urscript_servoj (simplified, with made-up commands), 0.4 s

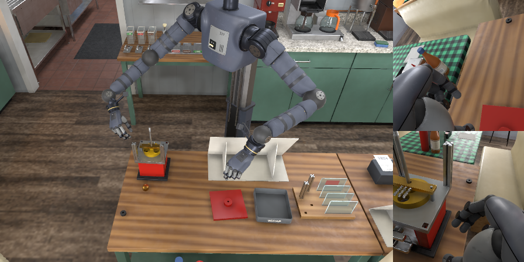R joints 45 22 -45 38 98 -63 -47, 590 -154 952, -34 39 -85, 72 69 2, 41, tips 15 19 124, 24 75 125, 6 75 125, -10 40 66, -21 39 60. L joints -22 57 8 105 57 -44 8, 440 438 1024, 4 -10 -99, -100 4 -4, 27, tips 15 -18 125, 15 -76 126, 6 -44 74, -10 -40 66, -21 -39 60. Torso joints 929. Base. Camera 1126 972 2000, -51 -56 -65, -75 66 1
right: servoj([0.7898, 0.3769, -0.7892, 0.6667, 1.7145, -1.1039, -0.8257])
right: rq_move(146)
right: set_thumb([0.015, 0.019, 0.124])
right: set_index([0.024, 0.075, 0.125])
right: set_middle([0.006, 0.075, 0.125])
right: set_ring([-0.010, 0.040, 0.066])
right: set_little([-0.021, 0.039, 0.060])
left: servoj([-0.3802, 1.0004, 0.1444, 1.8363, 0.9957, -0.7625, 0.1314])
left: rq_move(184)
left: set_thumb([0.015, -0.018, 0.125])
left: set_index([0.015, -0.076, 0.126])
left: set_middle([0.006, -0.044, 0.074])
left: set_ring([-0.010, -0.040, 0.066])
left: set_little([-0.021, -0.039, 0.060])
set_torso([0.929])
set_base([0.000, 0.000, 0.0000])

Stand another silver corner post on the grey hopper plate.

right: servoj([0.7896, 0.3772, -0.7897, 0.6682, 1.7135, -1.1027, -0.8246])
right: set_thumb([0.015, 0.018, 0.124])
left: servoj([-0.7022, 0.8771, 0.4436, 1.8802, 0.9137, -0.7215, 0.2329])
left: rq_move(185)
set_base([0.000, 0.000, 0.0001])
